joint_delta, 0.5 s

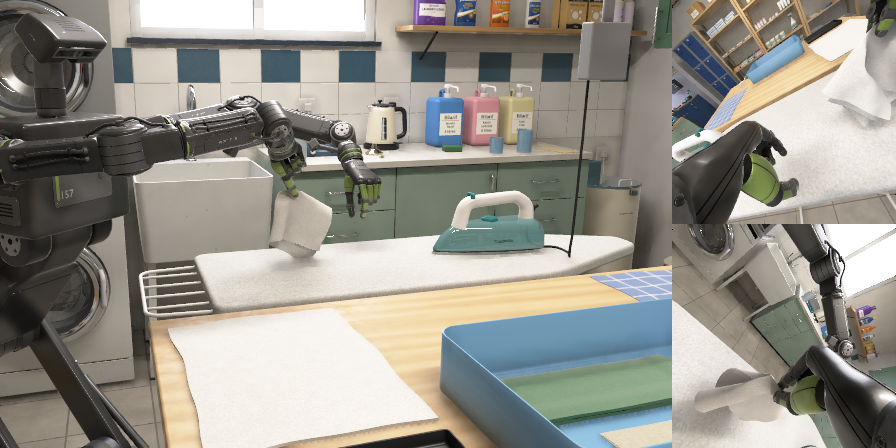R joints 97 -16 -82 40 129 -66 -84, 480 262 168, 22 35 -91, -63 77 14, 0, tips 14 38 125, 17 51 126, 6 45 63, -10 43 56, -22 42 51. L joints -62 114 46 64 149 -52 -56, 551 463 82, 6 -16 -98, -84 53 -14, 22, tips 15 -21 124, 15 -72 125, 6 -44 74, -10 -40 66, -22 -39 59. Torso joints 377. Camera 1248 -1046 462, -44 87 -24, 89 45 1

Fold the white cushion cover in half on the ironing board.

R503477511461502491488500t503525490i504478490m500499501r500500500l501499500 L501500500501500501501500t500500500i500500500m500500500l500500500
